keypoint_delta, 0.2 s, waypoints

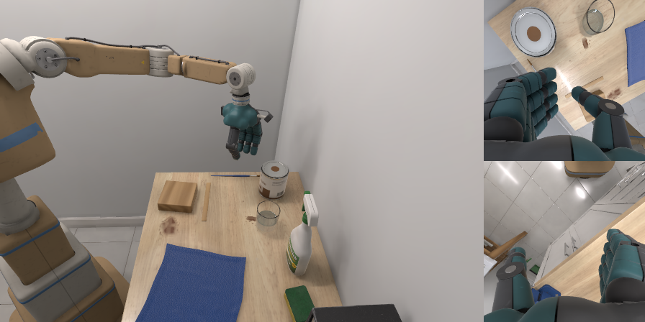R -386 649 44, 0 100 0, 65 0 76, 156, tips 0 -96 181, 43 93 184, 14 93 184, -14 93 184, -43 93 184. L 29 643 854, 4 99 -14, -45 -11 -89, 28, tips 0 28 180, 43 -26 183, 14 -26 183, -14 -26 183, -43 -26 183. Camera 1757, 4 63 77, 100 -6 0

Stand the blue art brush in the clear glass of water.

R500500500501500499501500499 L502505522504501500490501515t500500500i500500500m500500500r500500500l500500500
